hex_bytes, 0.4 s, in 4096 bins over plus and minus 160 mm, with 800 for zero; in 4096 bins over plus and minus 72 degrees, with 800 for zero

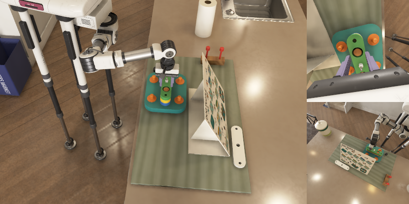R 75 1083 1055, 0 100 0, -100 0 8, 44. Base. Camera 1226, 1 76 65, 100 -1 0

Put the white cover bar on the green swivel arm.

80080173A800800800703800800800
